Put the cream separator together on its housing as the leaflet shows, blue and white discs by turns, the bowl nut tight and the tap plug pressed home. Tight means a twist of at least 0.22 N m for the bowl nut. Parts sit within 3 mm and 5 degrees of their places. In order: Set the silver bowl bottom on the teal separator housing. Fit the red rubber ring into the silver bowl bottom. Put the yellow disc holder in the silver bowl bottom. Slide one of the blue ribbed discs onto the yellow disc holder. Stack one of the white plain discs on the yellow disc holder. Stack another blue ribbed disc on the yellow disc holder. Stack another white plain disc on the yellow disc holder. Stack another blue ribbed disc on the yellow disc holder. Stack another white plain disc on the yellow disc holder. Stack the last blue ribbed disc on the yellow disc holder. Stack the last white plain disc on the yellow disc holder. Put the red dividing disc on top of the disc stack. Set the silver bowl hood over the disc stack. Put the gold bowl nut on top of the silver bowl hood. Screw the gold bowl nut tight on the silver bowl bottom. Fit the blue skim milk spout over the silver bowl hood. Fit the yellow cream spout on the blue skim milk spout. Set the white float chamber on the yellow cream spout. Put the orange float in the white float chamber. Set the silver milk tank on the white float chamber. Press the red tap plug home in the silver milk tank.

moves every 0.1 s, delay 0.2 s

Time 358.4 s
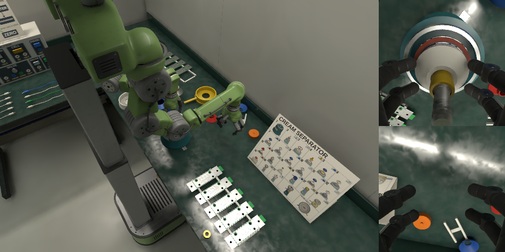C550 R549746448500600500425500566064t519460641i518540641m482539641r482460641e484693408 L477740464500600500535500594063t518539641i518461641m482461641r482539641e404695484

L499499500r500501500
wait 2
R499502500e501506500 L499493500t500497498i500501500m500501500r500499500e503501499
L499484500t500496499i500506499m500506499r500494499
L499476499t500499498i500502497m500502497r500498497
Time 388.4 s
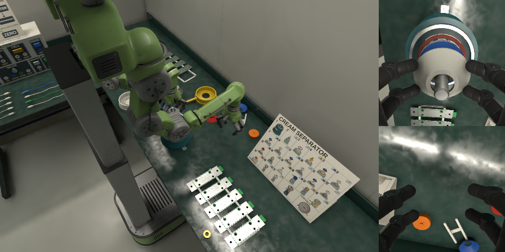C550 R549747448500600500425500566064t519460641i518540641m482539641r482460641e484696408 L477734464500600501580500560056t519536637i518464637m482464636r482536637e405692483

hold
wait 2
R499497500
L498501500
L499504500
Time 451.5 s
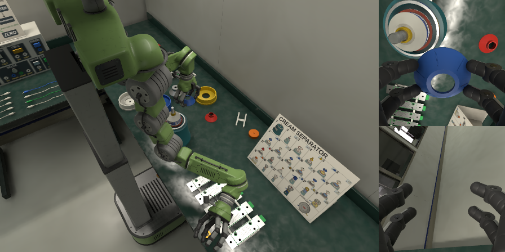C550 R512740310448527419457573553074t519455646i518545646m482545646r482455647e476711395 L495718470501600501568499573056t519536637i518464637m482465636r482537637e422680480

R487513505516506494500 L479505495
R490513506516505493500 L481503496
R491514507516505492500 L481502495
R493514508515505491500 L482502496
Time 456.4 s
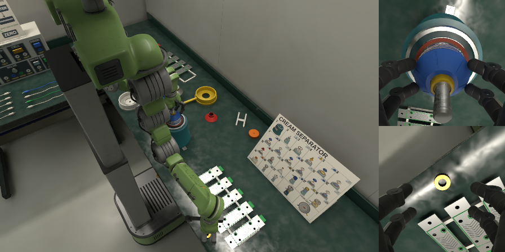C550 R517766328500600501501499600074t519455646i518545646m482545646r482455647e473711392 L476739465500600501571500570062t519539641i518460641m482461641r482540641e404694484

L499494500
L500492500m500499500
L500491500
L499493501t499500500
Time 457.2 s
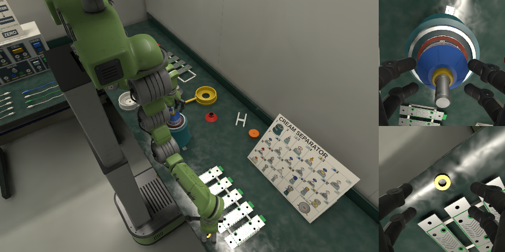C550 R517766328500600501501499600074t519455646i518545646m482545646r482455647e473711392 L476735465500600501571500570063t518540641i518461641m482461641r482539641e404692484

L499483501t500496499i500506499m500506499r500495499
L498476502t500499498i500502497m500502497r500498497
L498475503t500500501i500501500m500501500r500498500
L500475508t500497499i500504499m500504499r500495499
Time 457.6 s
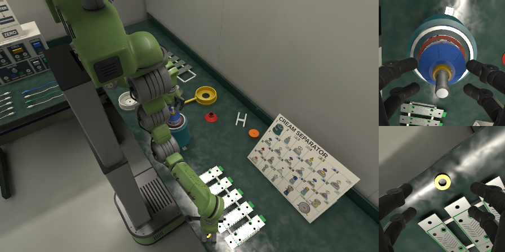C550 R517766328500600501501499600074t519455646i518545646m482545646r482455647e473709392 L476731465500600501571499570057t518536639i518463640m482464640r482537640e404689484

L503480514t500500499i500499500m500499500r500501500
L508488525500498500500t500499500i500503499m500503499r500497499
L511496533500497500500t500502499i500498498m500498498r500503498
L513500538500496500500t500500499i500500499m500500499r500500499
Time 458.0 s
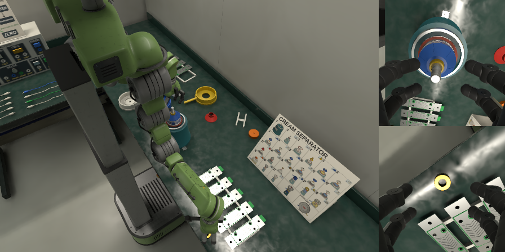C550 R517766328500600501501499600074t519455646i518545646m482545646r482455647e473709392 L477722469500600500571500570055t518536638i518465639m482465639r482535639e405684483

L513501540500496500500t500496498i500504499m500504499r500496499
L511503541501496500500t500500499i500499499m500498499r500501499
L509504542501496500500i500498499
L505506543501496499500
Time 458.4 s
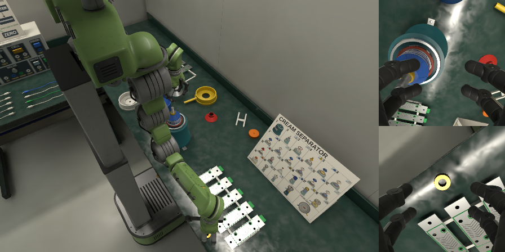C550 R517766328500600501501499600074t519455646i518545646m482545646r482455647e473709392 L482722485500600499567501574052t518534637i518467638m482467638r482533638e408682481

L500508544501495499500m500499500
L494512544501495500500r500501500
L490514543501495500500
L488516542501495500500
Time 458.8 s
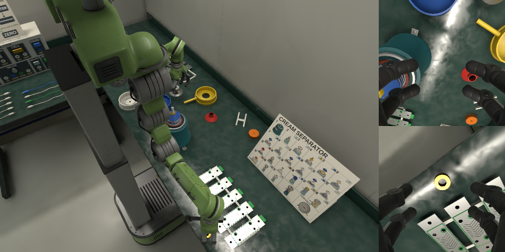C550 R517766328500600501501499600074t519455646i518545646m482545646r482455647e473709392 L484724502500600499562500578056t518536637i518464637m482463637r482536637e413683481

L489517542501495500500
L488518541501495500500
L487518541501495500500
L486518541501495500500
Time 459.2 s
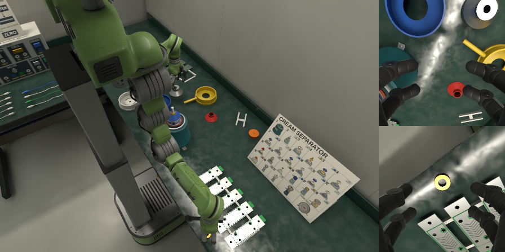C550 R517766328500600501501499600074t519455646i518545646m482545646r482455647e473709392 L479731520500600499556501583057t518536637i518464637m482464637r482536637e415685482

L485518541501495500500
L483518540501495500500
L481518538501495500500
L479519537501495500500
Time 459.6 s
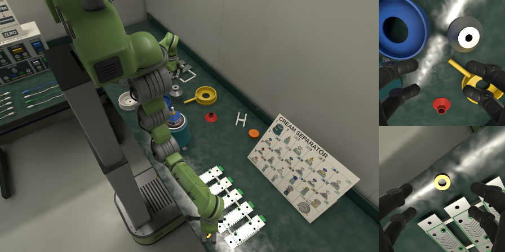C550 R517766329500600501501499600074t519455646i518545646m482545646r482455647e473709392 L473739536500600499550501586057t518536637i518464637m482464637r482536637e418688485

L478518535502495500500
L477517533502494500500
L475516530501494500500
L474516528501494500500
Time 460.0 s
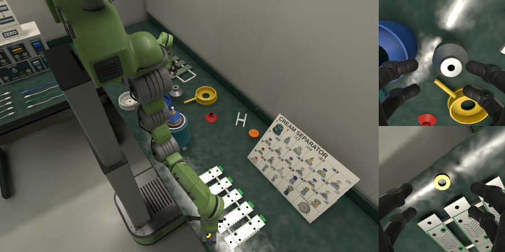C550 R517766329500600501501499600074t519455646i518545646m482545646r482455647e473709392 L465746551500600499544501590057t518536637i518464637m482464637r482536637e420691490

L472516525501494500500
L470516524501494500500
L469515523501494500500
L468515523501494500500
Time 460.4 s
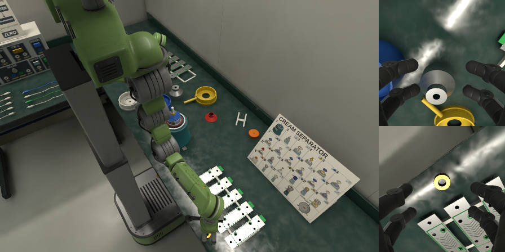C550 R517766329500600501501499600074t519455646i518545646m482545646r482455647e473709392 L454753563500600500536500593057t518536637i518464637m482464637r482536637e420693494

L468514523501494500500
L468514523501494501500
L469513523500494501500
L470514522500495500500
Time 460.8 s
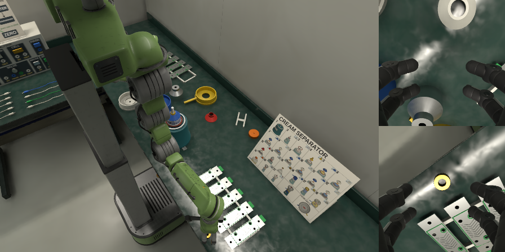C550 R517766329500600501501499600074t519455646i518545646m482545646r482455647e473709392 L441759572501600500528500596057t518536637i518464637m482464637r482536637e419695498

L473515520501495500500
L479517514501496500500
L484517509
L489518506
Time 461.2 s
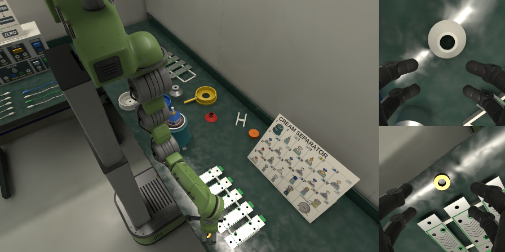C550 R517766329500600501501499600074t519455646i518545646m482545646r482455647e473709392 L429766581500600499520501598057t518536637i518464637m482464637r482536637e417695505

L492519504
L494519502
L495515501
L498508501
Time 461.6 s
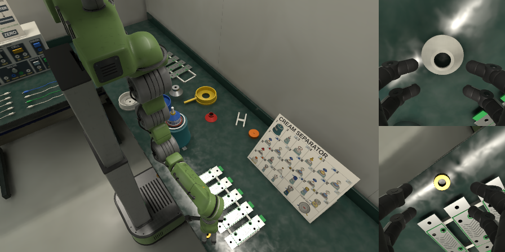C550 R517766329500600501501499600074t519455646i518545646m482545646r482455647e473709392 L425774583500600499520501598057t518536637i518464637m482464637r482536637e417697509

L499503500
hold
hold
hold
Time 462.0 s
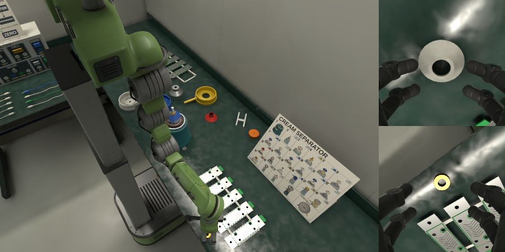C550 R517766329500600501501499600074t519455646i518545646m482545646r482455647e473709392 L424777584500600500519500598057t518536637i518464637m482464637r482536637e416697510

hold
hold
L500499499
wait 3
L499505499500499500500
L498510499
L497513499
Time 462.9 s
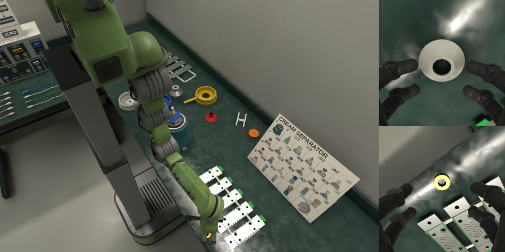C550 R517766329500600501501499600074t519455646i518545646m482545646r482455647e473709392 L424777584500600500519500598057t518536637i518464637m482464637r482536637e416698509

L498511501501500501500
L499510500
L500507500
L500506499
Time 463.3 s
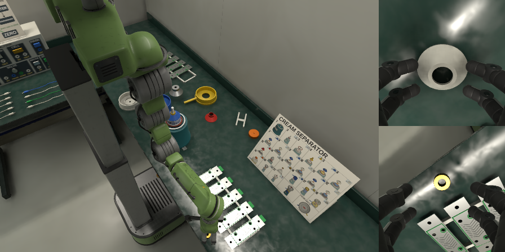C550 R517766329500600501501499600074t519455646i518545646m482545646r482455647e473709392 L424782584499600500519500598057t518536637i518464637m482464637r482536637e416698510

L499505500
L499505500
L499504500
L500504500
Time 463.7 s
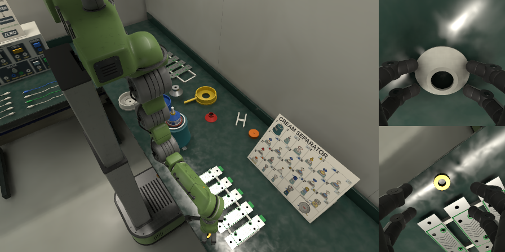C550 R517766329500600501501499600074t519455646i518545646m482545646r482455647e473709392 L424785584499600500519500598057t518536637i518464637m482464637r482536637e416699511

L500504500
hold
L499503499
Lt500501500
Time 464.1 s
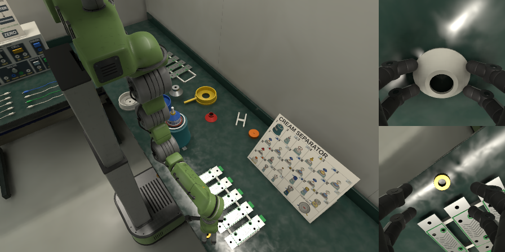C550 R517766329500600501501499600074t519455646i518545646m482545646r482455647e473709392 L424786584499600501519500598057t518536637i518463637m482463637r482537637e417699511

hold
Lt500499500i500502500m500502500r500498500
Lt500495499i500506499m500506499r500494499
Lt500494499i500507499m500508499r500493499
hold
Li500508499r500493499
Lt500495498i500509498m500509498r500492498
hold
L499502499
L499499499
L499497499
L500495500
L500494500
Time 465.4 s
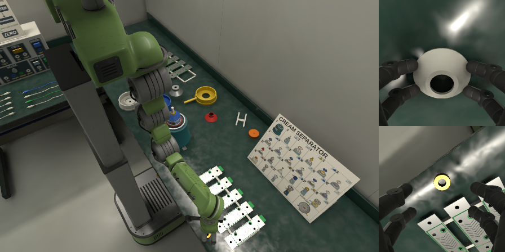C550 R517766329500600501501499600074t519455646i518545646m482545646r482455647e473709392 L424786584499600500519500598056t518536636i518464637m482464636r482536637e417699511

L500494499
L499495499
hold
L499498500
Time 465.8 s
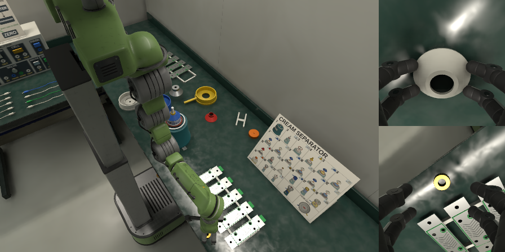C550 R517766329500600501501499600074t519455646i518545646m482545646r482455647e473709392 L424784584499600501519500598056t518536636i518464637m482464636r482536637e416699511

hold
hold
L504493497
L509487493
L512482490500501499500
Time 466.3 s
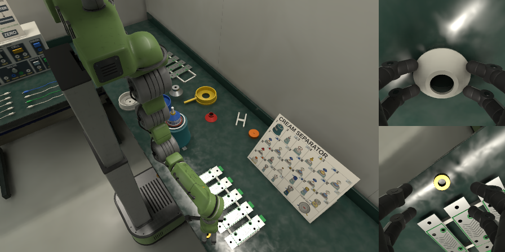C550 R517766329500600501501499600074t519455646i518545646m482545646r482455647e473709392 L424783584499600500519500598056t518536636i518464637m482464636r482536637e416699510

L513480489499502499500
L513480489499502500500
L513482490499502500500
L514483489
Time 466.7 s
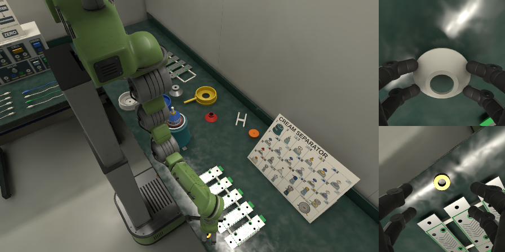C550 R517766329500600501501499600074t519455646i518545646m482545646r482455647e473709392 L428777580500600500520500598056t518536636i518464637m482464636r482536637e417698506

L514482488500502499500
L516483486500503500500
L517483485499504500500
L520484483499504500500
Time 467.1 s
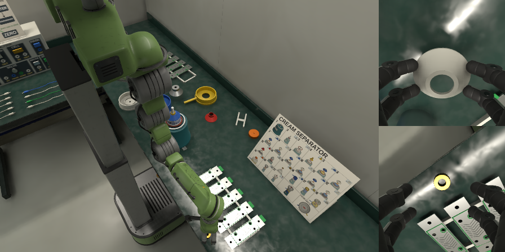C550 R517766329500600501501499600074t519455646i518545646m482545646r482455647e473709392 L434769576500600500523500597056t518536636i518464637m482464636r482536637e418698501

L520484483500504499500
L521486482500505499500
L521486482499505500500
L520486481499504500500
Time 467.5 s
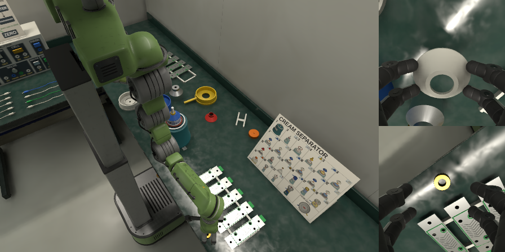C550 R517766329500600501501499600074t519455646i518545646m482545646r482455647e473709392 L442762569500600501528499596056t518536636i518464637m482464636r482536637e418697496

L519486481499504500500
L520487481499505500500
L521487481499505499500
L521487481500504499500
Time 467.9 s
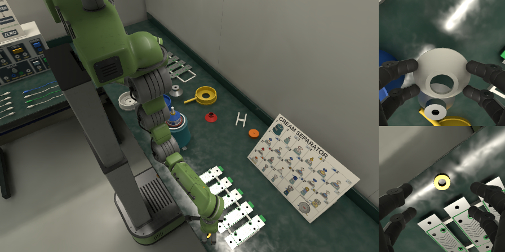C550 R517766329500600501501499600074t519455646i518545646m482545646r482455647e473709392 L451757562500600500534500594056t518536636i518464637m482464636r482536637e419696492

L521487481500504500500
L520486481499504500500
L520486482499505499500
L519485481500505499500
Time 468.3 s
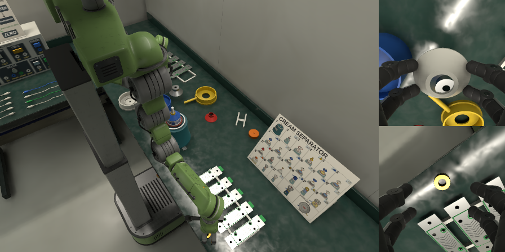C550 R517766329500600501501499600074t519455646i518545646m482545646r482455647e473709392 L460751554500600501540500592056t518536636i518464637m482464636r482536637e419694489

L519486479500505500500
L518486478499504500500
L517486478499504500500
L515487477499505500500
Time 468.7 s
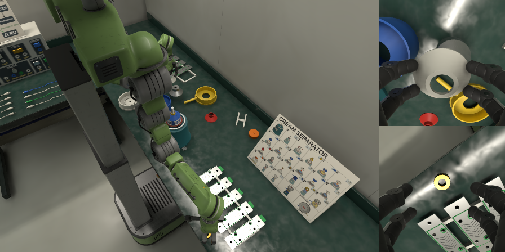C550 R517766329500600501501499600074t519455646i518545646m482545646r482455647e473709392 L468745546500600501546499589056t518536636i518464637m482464636r482536637e419693487

L514487477499505499500
L512488476499504499500
L511486476500504500500
L510487475500504500500
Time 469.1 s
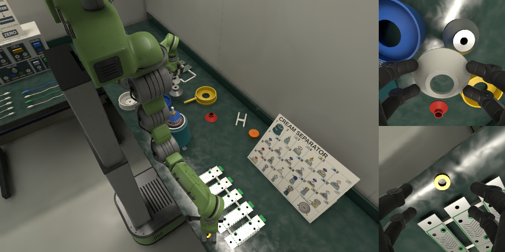C550 R517766329500600501501499600074t519455646i518545646m482545646r482455647e473709392 L475740536500600500552500585056t518536636i518464637m482464636r482536637e419691486

L510487475499504500500
L509488475499504500500
L508488475499505500500
L507487474499505500500
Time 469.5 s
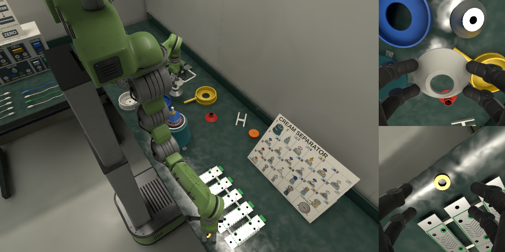C550 R517766329500600501501499600074t519455646i518545646m482545646r482455647e473709392 L480734526500600500557500582056t518536636i518464637m482464636r482536637e418689484

L507487473499504500500
L506487474500504499500
L506488474500504499500
L505489474499504500500
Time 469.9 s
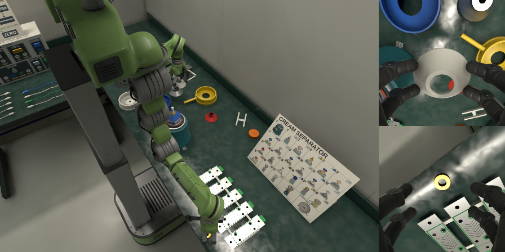C550 R517766329500600501501499600074t519455646i518545646m482545646r482455647e473709392 L484729515500600500562500578056t518536636i518464637m482464636r482536637e417687483

L505489473499505500500
L503491472499505500500
L500492471499504500500
L497493471499504500500
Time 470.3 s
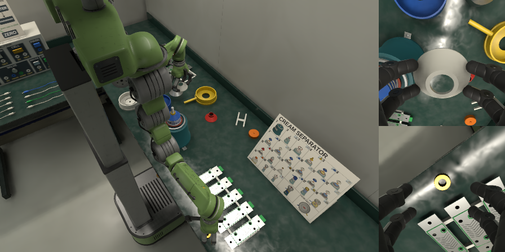C550 R517766328500600501501499600074t519455646i518545646m482545646r482455647e473709392 L487724504500600501567499574056t518536636i518464637m482464636r482536637e416685482

L495494471499504500500
L492496471500505500500
L490497471500504500500
L489497471499504500500
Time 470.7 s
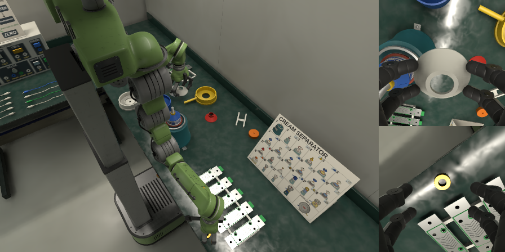C550 R517766328500600501501499600074t519455646i518545646m482545646r482455647e473709392 L486721491500600500571500570056t518536636i518464637m482464636r482536637e414683481

L489498473499504500500
L490499476499504500500
L491500478499503500500
L492500480
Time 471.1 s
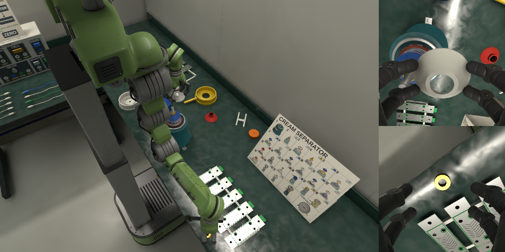C550 R517766328500600501501499600074t519455646i518545646m482545646r482455647e473709392 L482720479501600501575499566056t518536636i518464637m482464636r482536637e409683481

L493500482
L494499484
L494499485
L494499488
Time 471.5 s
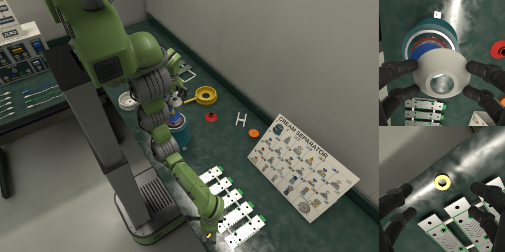C550 R517766328500600501501499600074t519455646i518545646m482545646r482455647e473709392 L479720471501600500577499564056t518536636i518464637m482464636r482536637e408684482

L495500491
L497503495
L499506497e499500500
L499508499
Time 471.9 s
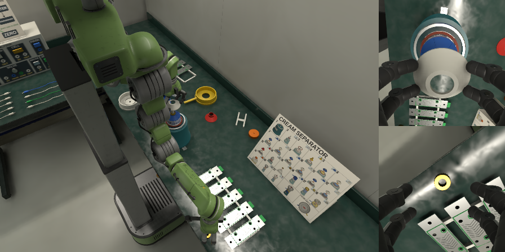C550 R517766328500600501501499600074t519455646i518545646m482545646r482455647e473709392 L477720465501600500577499564056t518536636i518464637m482464636r482536637e407684483

L499509500
L499512501
L499514501
L499516501
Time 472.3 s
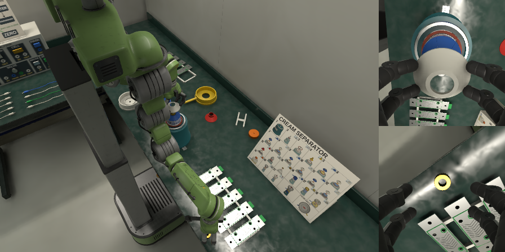C550 R517766328500600501501499600074t519455646i518545646m482545646r482455647e473709392 L477723464500600500577500564056t518536636i518464637m482464636r482536637e406685483

L499516500
L499515500
L499513501
L499508501
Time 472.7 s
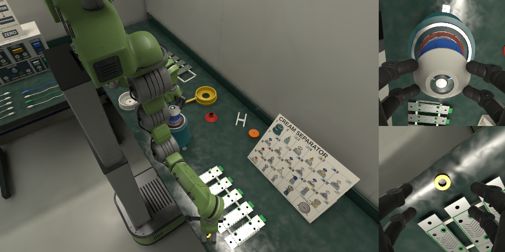C550 R517766328500600501501499600074t519455646i518545646m482545646r482455647e473709392 L477730464500600500577500564056t518536636i518464637m482464636r482536637e406690483

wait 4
L499500501
hold
L499501501
L499500501
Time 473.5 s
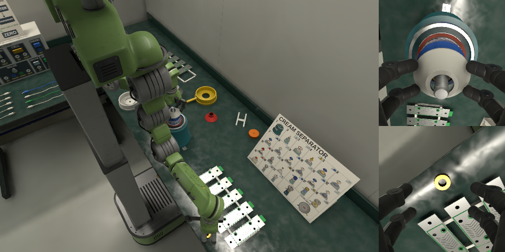C550 R517766328500600501501499600074t519455646i518545646m482545646r482455647e473709392 L477733464501600500577500564056t518536636i518464637m482464636r482536637e405692483

hold
hold
L499502501
L498505500
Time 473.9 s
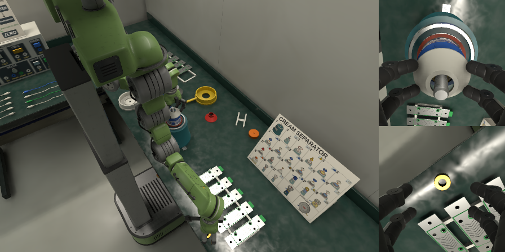C550 R517766328500600501501499600074t519455646i518545646m482545646r482455647e473709392 L477733464501600500577500564056t518536636i518464637m482464636r482536637e405692483

L498506500
L499507501
L499508502
L499507501
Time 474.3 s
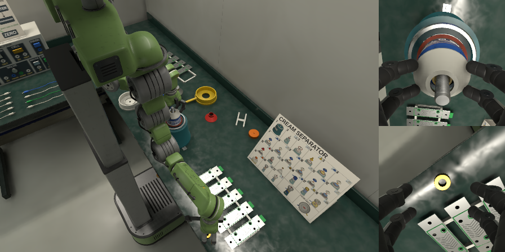C550 R517766328500600501501499600074t519455646i518545646m482545646r482455647e473709392 L477735464501600500577500564056t518536636i518464637m482464636r482536637e405693483

L499505501
hold
hold
hold
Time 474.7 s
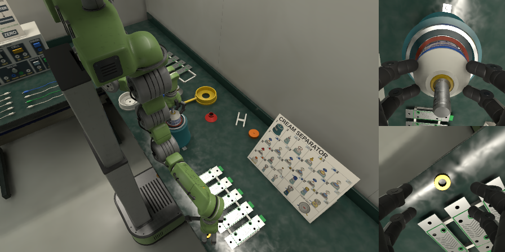C550 R517766328500600501501499600074t519455646i518545646m482545646r482455647e473709392 L477738465500600500577500564056t518536636i518464637m482464636r482536637e404694484

hold
Lt500495500
Lt500498500i500504499m500504499r500496499
Lt500501500i500500501m500500501r500500501
Lt500501501i500499502m500499502r500501502
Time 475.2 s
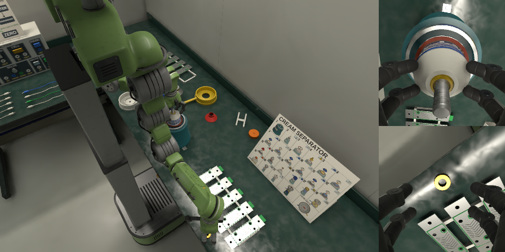C550 R517766328500600501501499600074t519455646i518545646m482545646r482455647e473709392 L477738465501600500577500564056t518536636i518464637m482464636r482536637e404694484

Lt500501502i500498503m500498503r500502503
Lt500501503i500497503m500497503r500503503
L500500500
Li500499502
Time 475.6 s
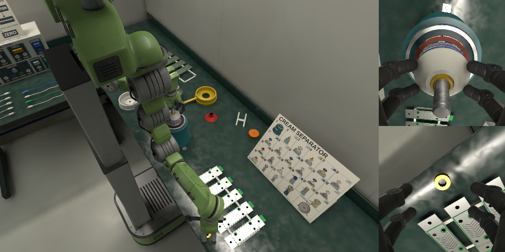C550 R517766328500600501501499600074t519455646i518545646m482545646r482455647e473709392 L477738465501600500577500564059t518537638i518463638m482462638r482538639e404694484

Li500500501
L499498501t500501500r500499500
L499495501t500502501
L499493501
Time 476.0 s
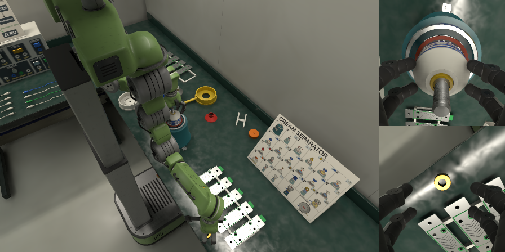C550 R517766328500600501501499600074t519455646i518545646m482545646r482455647e473709392 L477738464501600500577500564062t518538640i518460641m482460640r482540640e404694484

L499492500
L499494500
hold
L499499501
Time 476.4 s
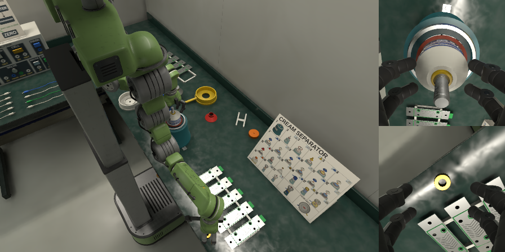C550 R517766328500600501501499600074t519455646i518545646m482545646r482455647e473709392 L477735464501600500577500564064t518540641i518460641m482460640r482539640e404693483

hold
Lt500499499i500500499m500501499r500500499
L500495501t500497498i500501500m500502500r500499500
L499486501t500495499i500506499m500507499r500494499
L499478501t500499498i500503496m500502497r500498497
L499473500t500500501i500502500m500502500r500498500
